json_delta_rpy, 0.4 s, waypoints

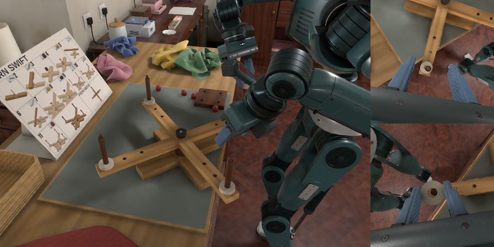R 265 109 212, -36 35 -86, 69 72 0, 37. L 280 427 254, 35 -34 -87, -69 -72 0, 54. Base. Camera 272 927 645, 17 -79 -59, -98 -21 0

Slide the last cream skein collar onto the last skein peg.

{"right": {"position": {"x": 0.4, "y": 1.0, "z": -37.2}, "grip": 0.00}, "left": {"position": {"x": -0.2, "y": 0.2, "z": -0.2}}, "base": {"forward": 0.0, "left": 0.1, "turn_left": 0.0}}
